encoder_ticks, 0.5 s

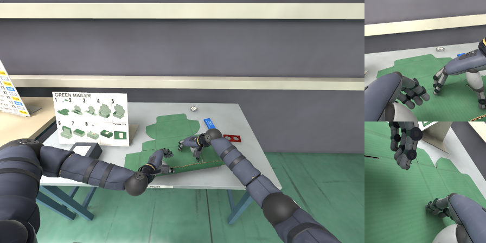R joints 47 2 -51 64 53 -60 -28, 579 91 15, 2 3 -100, 38 92 3, 96, tips 15 -13 122, 21 106 124, 4 106 125, -13 107 122, -28 104 102. L joints 65 56 -111 127 163 67 -37, 476 156 73, 43 -44 -79, -88 -40 -26, 59, tips 16 -3 124, 21 -77 126, 4 -78 126, -13 -79 122, -27 -77 109. Torso joints 692. Base. Head 13 41. Camera 129 19 633, 74 18 -65, 23 -97 0
2578,2070,1463,2773,2648,1368,1730,96,15,-13,122,21,106,124,4,106,125,-13,107,122,-28,104,102,2784,2688,780,3498,3902,2807,1629,59,16,-3,124,21,-77,126,4,-78,126,-13,-79,122,-27,-77,109,692,0,0,2048,2201,2509

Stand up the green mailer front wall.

2573,2068,1464,2755,2654,1378,1715,89,15,-8,123,21,106,124,4,100,127,-13,107,122,-28,104,102,2802,2690,785,3446,3919,2749,1634,5,18,-47,116,21,-58,122,4,-67,123,-13,-75,122,-27,-77,109,691,0,0,2048,2201,2509
